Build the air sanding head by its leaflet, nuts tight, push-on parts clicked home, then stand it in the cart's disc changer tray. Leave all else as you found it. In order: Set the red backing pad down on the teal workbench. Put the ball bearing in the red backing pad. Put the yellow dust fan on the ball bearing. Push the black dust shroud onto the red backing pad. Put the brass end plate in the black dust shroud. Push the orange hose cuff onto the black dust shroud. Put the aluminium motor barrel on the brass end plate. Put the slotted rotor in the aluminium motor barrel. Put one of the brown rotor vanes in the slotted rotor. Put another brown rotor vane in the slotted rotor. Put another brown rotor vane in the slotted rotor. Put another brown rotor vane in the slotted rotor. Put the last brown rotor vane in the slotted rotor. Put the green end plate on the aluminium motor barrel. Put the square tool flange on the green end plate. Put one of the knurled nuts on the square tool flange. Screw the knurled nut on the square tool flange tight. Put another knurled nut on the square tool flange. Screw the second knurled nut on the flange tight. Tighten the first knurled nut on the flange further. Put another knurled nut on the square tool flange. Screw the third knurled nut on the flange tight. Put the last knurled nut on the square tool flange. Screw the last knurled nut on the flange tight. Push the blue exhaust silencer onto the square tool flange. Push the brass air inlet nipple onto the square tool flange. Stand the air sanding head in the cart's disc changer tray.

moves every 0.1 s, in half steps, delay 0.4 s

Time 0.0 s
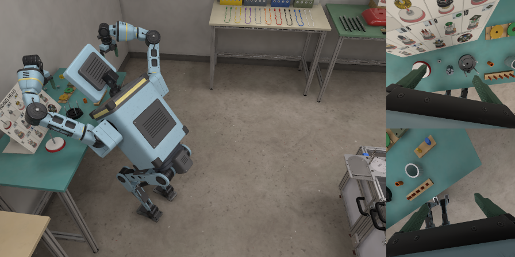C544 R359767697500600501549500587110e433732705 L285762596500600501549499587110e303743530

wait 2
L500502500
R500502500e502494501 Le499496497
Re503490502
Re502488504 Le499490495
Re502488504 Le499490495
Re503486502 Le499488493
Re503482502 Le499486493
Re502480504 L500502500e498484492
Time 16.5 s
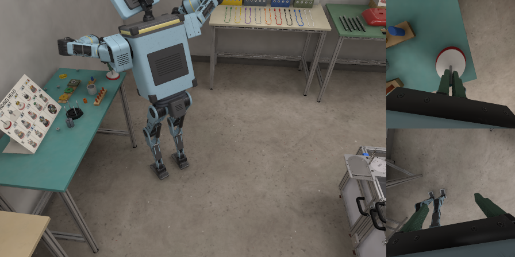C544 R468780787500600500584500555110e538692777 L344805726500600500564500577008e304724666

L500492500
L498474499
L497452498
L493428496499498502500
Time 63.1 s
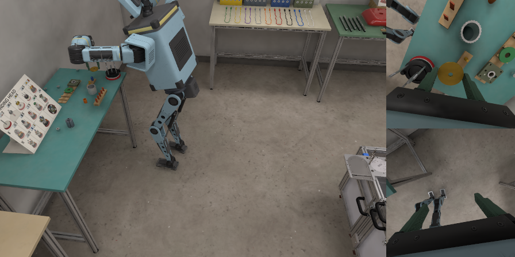C544 R397780808500600500533500594110e458692841 L325788708500600500403500476059e334716634

L548506546501492498500
L532510529500494500500
L514506515
hold
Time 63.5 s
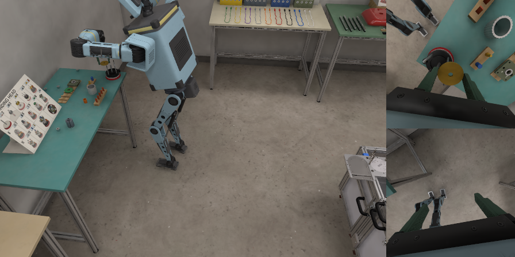C544 R397780808500600500533500594110e458692841 L340786722500600500406500466059e334714648

L500500500
hold
hold
L500504500
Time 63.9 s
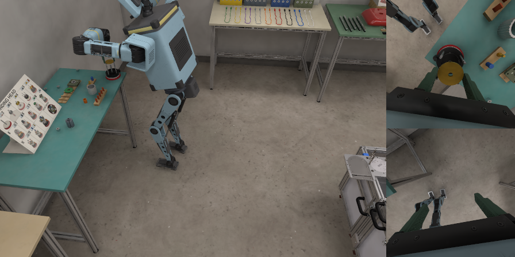C544 R397780808500600500533500594110e458692841 L344788726500600500407500464059e334715653

L501508498502500501500
L503512499
L502510501502500501500
L500510500
L500510500502500501500
L501512498
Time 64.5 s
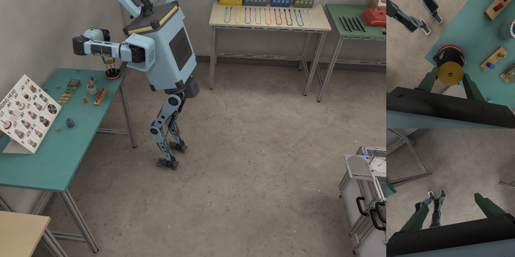C544 R397780808500600500533500594110e458692841 L344789726500600500407500464059e334716653

L501510498502500501500
L500510500
L500510500
L500510500
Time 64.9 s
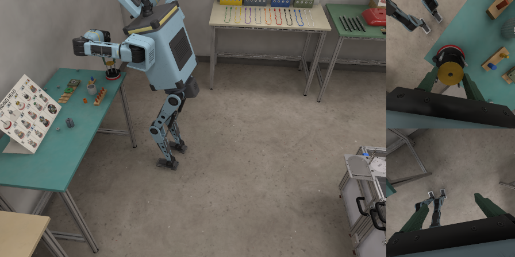C544 R397780808500600500533500594110e458692841 L344792727499600501407499464059e334718653

L500510500
L500510500
L500506500
hold
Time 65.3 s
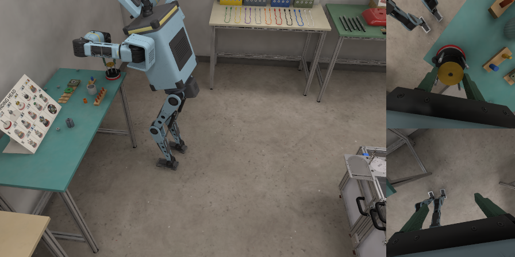C544 R397780808500600500533500594110e458692841 L344794726499600502407499464059e333719653

hold
L502514501
L502530501
L500542500
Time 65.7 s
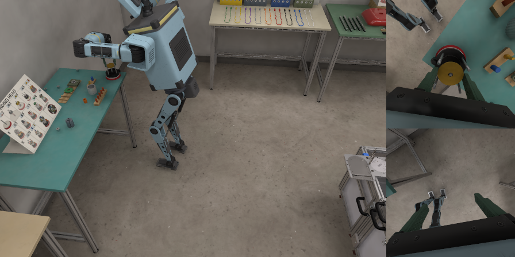C544 R397780808500600500533500594110e458692841 L344796726499600502407499464059e333720653

L500542500
L500536500
L502526501
L502514501
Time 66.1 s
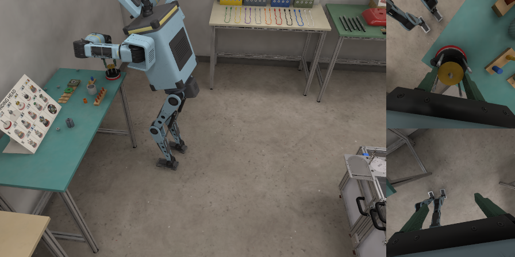C544 R397780808500600500533500594110e458692841 L344800726499600502407499464059e333723654

hold
L500502500
hold
L500500500
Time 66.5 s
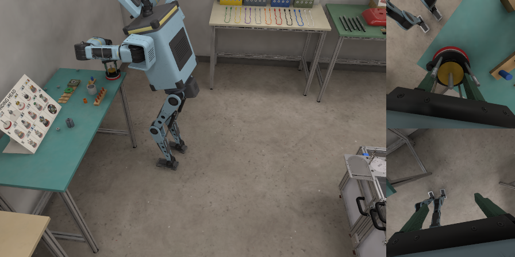C544 R397780808500600500533500594110e458692841 L344807726499600502407499464059e334727655

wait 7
L500500500500500500510
L500500500500500500509
hold
hold
hold
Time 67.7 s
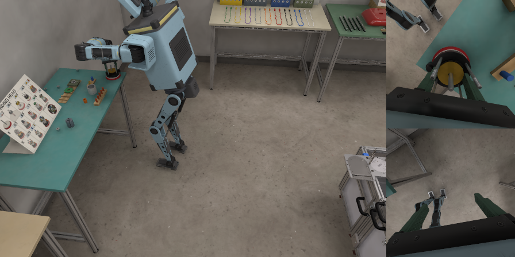C544 R397780808500600500533500594110e458692841 L344807726499600502407499464059e334727654

L502488501
L502468501
L500442500
L498422499
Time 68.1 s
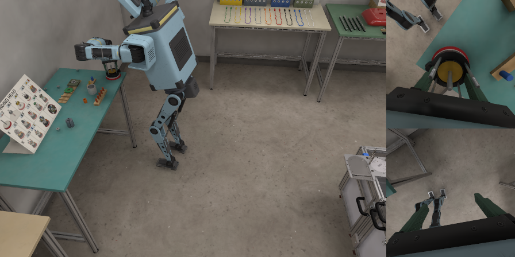C544 R397780808500600500533500594110e458692841 L344807726499600502407499464068e334727654

L494416487500504500500
L487418467500510500500
L476446441498518499500
L467484417497526498500e503486419
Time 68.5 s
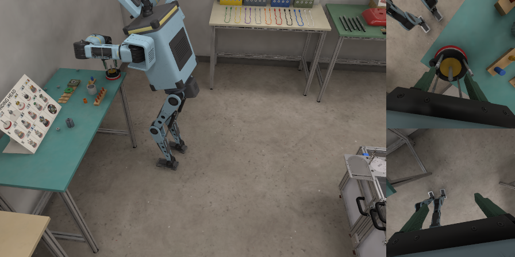C544 R397780808500600500533500594110e458692841 L345796726499600502407499464068e333721653

L462512405497530498500e506500409
L460518404498530499470e511508407
L463522403498530499500e516512408
L462526405498530499500e521514411
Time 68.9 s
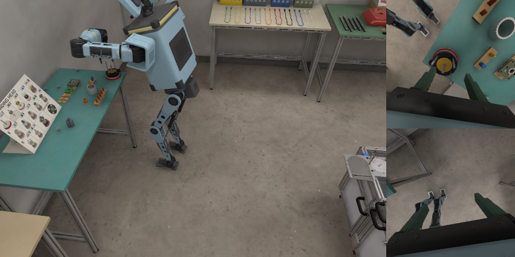C544 R397780808500600500533500594110e458692841 L340784714499600501403500476068e334714639

L461532407498530499500e525516415
L461532407500530500500e530516418
L462534405500530500500e535516423
L464534406500530500500
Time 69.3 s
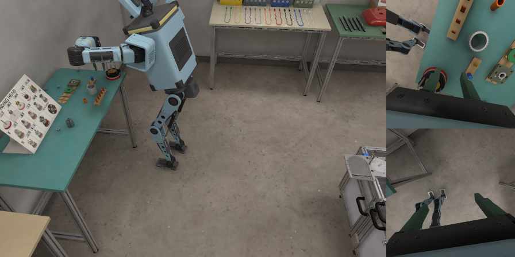C544 R397780808500600500533500594110e458693841 L332789693500600500400500499038e337717619

L463534408499530502500
L463536408499530502500
L463534412500528500500
L468534419500526500500
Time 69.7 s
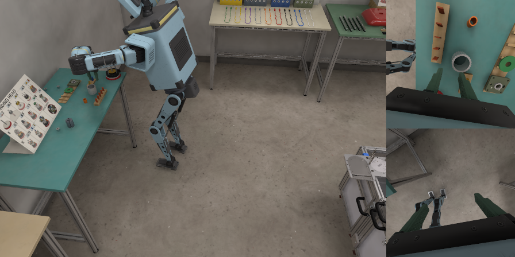C544 R397780808500600500533500594110e458692841 L324796673500600501402500521038e345720602

L474530432500522500500
L479526449500516500500
L487518470497510501500
L495508488
